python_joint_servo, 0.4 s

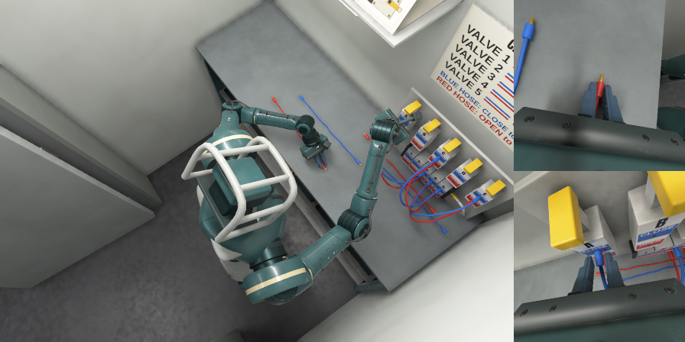R joints 71 -15 -40 63 22 -85 39, 624 122 280, 60 29 -75, 23 -96 -18, 19. L joints 11 51 -29 115 73 -67 -43, 380 173 16, 13 -57 -81, -97 -22 0, 11. Torso joints 444. Base. Camera 104 -274 1393, 1 36 -93, 93 -34 -12
right.servo_j([1.231, -0.255, -0.702, 1.105, 0.392, -1.489, 0.678])
right.gripper.move(0.019)
left.servo_j([0.197, 0.887, -0.513, 2.014, 1.272, -1.177, -0.749])
left.gripper.move(0.011)
torso.move(0.444)
base.move(0.000, 0.000, 0.000)

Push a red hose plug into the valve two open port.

right.servo_j([1.229, -0.251, -0.701, 1.127, 0.394, -1.509, 0.683])
right.gripper.move(0.024)
left.servo_j([0.200, 0.888, -0.513, 2.018, 1.269, -1.181, -0.742])
left.gripper.move(0.000)
